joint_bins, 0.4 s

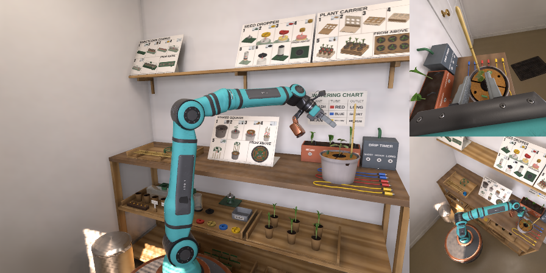R joints 40 2 88 -40 54 -124, 561 -574 269, 11 -77 -63, -99 -14 0, 32. Base. Camera -769 -604 501, 86 46 -22, 47 -88 -5

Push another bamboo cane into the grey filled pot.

116 114 136 127 145 133 75 128 128 128
